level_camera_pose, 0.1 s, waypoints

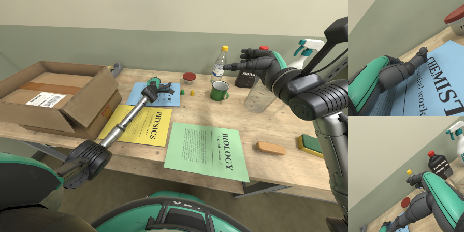R 192 167 360, -70 22 68, 69 -4 72, 96, tips 15 -12 123, 21 106 124, 4 106 125, -13 107 122, -28 104 102. L -103 468 610, 3 86 50, 5 50 -86, 19, tips 93 -65 76, 21 -100 125, 5 -99 125, -12 -101 121, -29 -98 105. Camera 454, -1 77 64, 100 1 0
R548542340430522568569496572096t500500500i500500500m500500500r500500500l500500500 L474617403503586550505550414019t500500500i500500500m500500500r500500500l500500500

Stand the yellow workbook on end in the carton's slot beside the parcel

L471617384499587550510550414016t500499500i499499500m498500501r500508501l501499499
